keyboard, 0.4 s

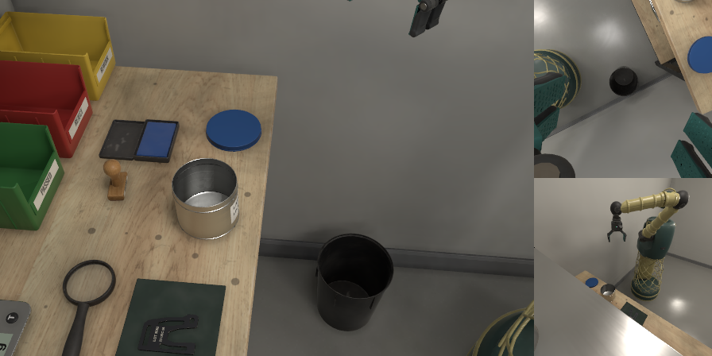R 185 405 684, 0 100 0, -64 0 77, 112. Camera 763, 1 75 66, 100 -1 0

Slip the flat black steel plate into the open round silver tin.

> a13 f15 s2 k2 j1
